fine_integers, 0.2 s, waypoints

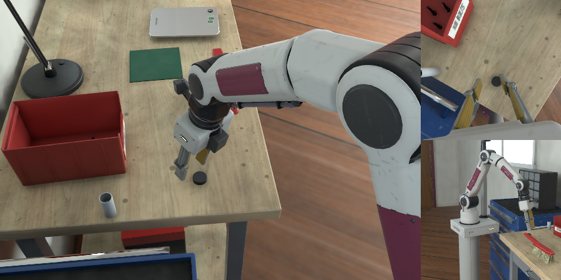R 546 193 58, 21 12 -97, 48 -88 -1, 50. Camera -24 323 758, 65 -20 -73, -29 -96 0
54586,19299,5774,-29569,-7554,-3695,4981

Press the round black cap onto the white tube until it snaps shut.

54801,18188,4980,-29633,-7553,-3703,4984
